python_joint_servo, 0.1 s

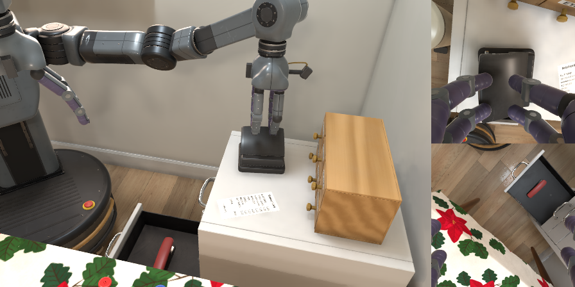R joints 111 6 -72 70 105 -115 -19, 610 90 668, 0 0 -100, 0 100 0, 151, tips 22 -87 176, 22 87 176, -22 87 176, -22 -87 176. L joints 89 48 -37 37 -129 115 -55, 713 567 554, 10 -8 -99, 81 -57 13, 20, tips 22 16 176, 22 -23 179, -22 -25 179, -22 16 176. Torso joints 259. Camera 1248 101 1048, -67 41 -62, 52 85 0
right.servo_j([1.941, 0.097, -1.253, 1.227, 1.827, -2.013, -0.324])
right.gripper.move(0.151)
right.move_thumb(0.022, -0.087, 0.176)
right.move_index(0.022, 0.087, 0.176)
right.move_middle(-0.022, 0.087, 0.176)
right.move_ring(-0.022, -0.087, 0.176)
left.servo_j([1.553, 0.836, -0.641, 0.653, -2.250, 2.001, -0.961])
left.gripper.move(0.020)
left.move_thumb(0.022, 0.016, 0.176)
left.move_index(0.022, -0.023, 0.179)
left.move_middle(-0.022, -0.025, 0.179)
left.move_ring(-0.022, 0.016, 0.176)
torso.move(0.259)

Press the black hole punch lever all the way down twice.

right.servo_j([1.940, 0.095, -1.254, 1.223, 1.826, -2.012, -0.326])
left.servo_j([1.507, 0.855, -0.634, 0.686, -2.227, 1.985, -0.951])
left.gripper.move(0.014)
left.move_thumb(0.022, 0.015, 0.176)
left.move_index(0.022, -0.017, 0.176)
left.move_middle(-0.022, -0.023, 0.178)
